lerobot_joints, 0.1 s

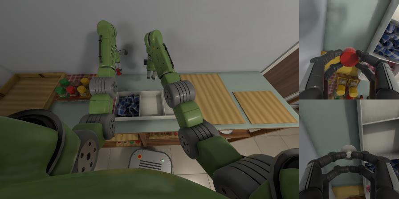R joints -26 49 42 16 131 136 -27, 617 77 148, 0 3 -100, -100 -6 0, 8, tips 18 -12 130, 18 12 130, -18 6 127, -18 -6 128. L joints 12 40 47 31 102 165 118, 630 324 165, -3 4 -100, -89 -45 1, 32, tips 19 23 146, 18 -24 146, -18 -23 146, -18 23 146. Torso joints 668. Base. Head 9 57. Camera 104 12 661, 53 8 -84, 15 -99 0
{"right_j1.pos": -26.5, "right_j2.pos": 48.9, "right_j3.pos": 42.4, "right_j4.pos": 16.5, "right_j5.pos": 130.7, "right_j6.pos": 135.8, "right_j7.pos": -27.2, "right_grip.pos": 7, "right_thumb_x.pos": 18.4, "right_thumb_y.pos": -12.4, "right_thumb_z.pos": 130.0, "right_index_x.pos": 18.4, "right_index_y.pos": 11.8, "right_index_z.pos": 130.2, "right_middle_x.pos": -18.4, "right_middle_y.pos": 6.3, "right_middle_z.pos": 127.4, "right_ring_x.pos": -18.4, "right_ring_y.pos": -6.1, "right_ring_z.pos": 127.5, "left_j1.pos": 11.8, "left_j2.pos": 40.0, "left_j3.pos": 46.6, "left_j4.pos": 30.6, "left_j5.pos": 101.6, "left_j6.pos": 165.4, "left_j7.pos": 117.8, "left_grip.pos": 25, "left_thumb_x.pos": 18.6, "left_thumb_y.pos": 23.4, "left_thumb_z.pos": 146.2, "left_index_x.pos": 18.4, "left_index_y.pos": -24.3, "left_index_z.pos": 145.9, "left_middle_x.pos": -18.4, "left_middle_y.pos": -22.7, "left_middle_z.pos": 146.1, "left_ring_x.pos": -18.4, "left_ring_y.pos": 23.3, "left_ring_z.pos": 145.8, "t1.pos": 667.8, "forward.pos": 0.0, "left.pos": 0.0, "turn_left.pos": 0.0, "pan.pos": 8.7, "tilt.pos": 57.4}

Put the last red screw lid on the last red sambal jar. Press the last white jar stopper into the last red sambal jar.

{"right_j1.pos": -26.5, "right_j2.pos": 48.8, "right_j3.pos": 42.5, "right_j4.pos": 16.5, "right_j5.pos": 130.7, "right_j6.pos": 135.8, "right_j7.pos": -27.2, "right_grip.pos": 0, "right_thumb_x.pos": 18.4, "right_thumb_y.pos": -5.3, "right_thumb_z.pos": 125.6, "right_index_x.pos": 18.4, "right_index_y.pos": -0.2, "right_index_z.pos": 123.8, "right_middle_x.pos": -18.4, "right_middle_y.pos": 0.1, "right_middle_z.pos": 123.6, "right_ring_x.pos": -18.4, "right_ring_y.pos": 0.2, "right_ring_z.pos": 123.7, "left_j1.pos": 11.8, "left_j2.pos": 39.9, "left_j3.pos": 46.8, "left_j4.pos": 30.5, "left_j5.pos": 101.6, "left_j6.pos": 165.4, "left_j7.pos": 117.8, "left_grip.pos": 13, "left_thumb_x.pos": 17.9, "left_thumb_y.pos": 14.8, "left_thumb_z.pos": 143.9, "left_index_x.pos": 19.4, "left_index_y.pos": -11.2, "left_index_z.pos": 141.9, "left_middle_x.pos": -17.4, "left_middle_y.pos": -13.4, "left_middle_z.pos": 143.6, "left_ring_x.pos": -17.4, "left_ring_y.pos": 12.4, "left_ring_z.pos": 142.8, "t1.pos": 667.8, "forward.pos": -12.3, "left.pos": 56.1, "turn_left.pos": -0.1, "pan.pos": 8.8, "tilt.pos": 57.3}
